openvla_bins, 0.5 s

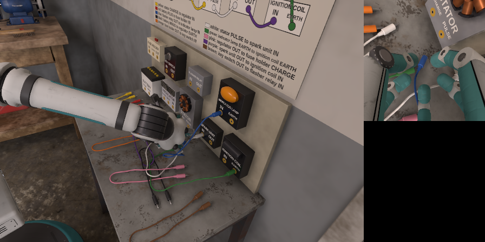R -17 43 736, 21 15 97, 81 52 -26, 36, tips 0 -26 146, 25 -8 146, 15 21 147, -16 21 146, -25 -8 146. Base. Camera 553, 5 -80 -59

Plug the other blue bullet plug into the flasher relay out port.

133 134 135 133 129 126 47 128 130 129 127 127 129 128 128 129 129 127 129 129 129 129 128 128 128
